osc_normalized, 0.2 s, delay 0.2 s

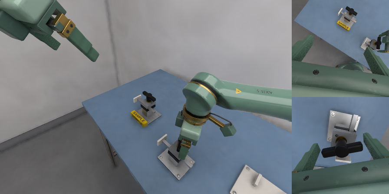R 420 -88 982, -1 0 -100, -95 31 1, 94. L 418 207 1279, 55 -18 -82, -35 -94 -3, 110. Base. Camera 156 12 1375, 77 10 -63, 13 -99 0

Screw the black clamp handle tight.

[-0.006, -0.022, 0.001, 0.000, 0.000, 0.000, -0.71, 0.000, 0.000, 0.000, 0.000, 0.000, 0.000, -1.00, 0.000, 0.000, 0.000]
